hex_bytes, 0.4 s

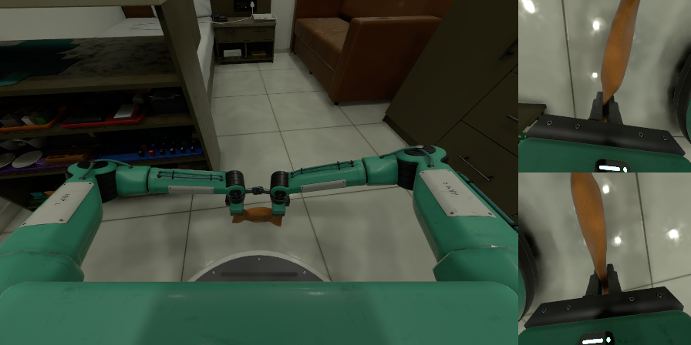R 74 690 350, 0 100 0, 0 0 100, 11. L -85 690 352, 0 100 0, 0 0 -100, 8. Base. Head 0 50. Camera 830, 0 77 64, 100 0 0

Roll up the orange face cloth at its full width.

807800800800800800F2D800800800800800800F63800800800800800
